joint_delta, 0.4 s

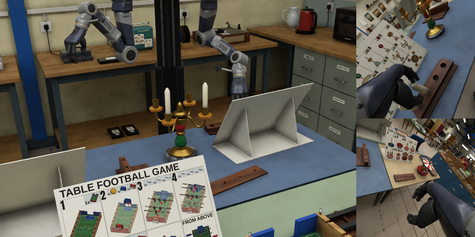R joints 34 5 20 134 14 -104 -18, 301 -400 368, 0 0 -100, 88 -47 0, 44, tips 15 17 124, 24 76 125, 6 76 125, -10 41 66, -21 39 60. L joints -2 -27 31 98 44 -48 -53, 293 321 108, 0 0 -100, -99 13 0, 37, tips 14 -21 124, 24 -73 125, 7 -73 125, -10 -40 66, -22 -39 59. Torso joints 835. Base. Camera 2085 65 811, -92 -1 -39, 0 100 -3

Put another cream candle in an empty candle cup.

R500500500500500500500499t499500500i500500500r500500499l500500500 L500500500500500500500474t501486500i500512500m500515500r500500499l500500500 B500500500
